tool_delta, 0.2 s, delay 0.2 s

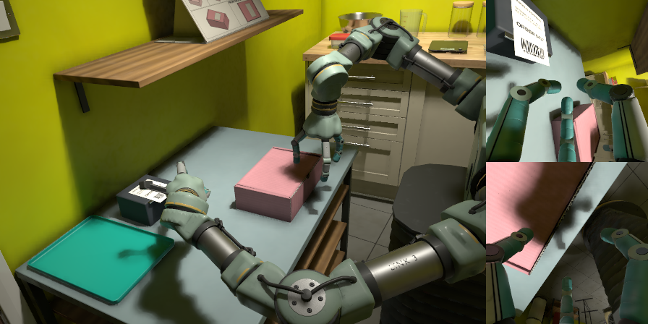R 158 497 876, -6 100 3, 88 7 -46, 104, tips 0 -60 147, 52 30 147, -52 30 147. L -180 486 807, -15 29 95, -12 -95 27, 24, tips 0 25 146, 15 -9 145, -16 -9 145. Base. Camera 1413, -4 48 88, 100 8 0

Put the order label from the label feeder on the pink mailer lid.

R500500500500500500501t500500500i500500500m500500500 L556462485491510505502t500497500i504498502m497498502 B500500500
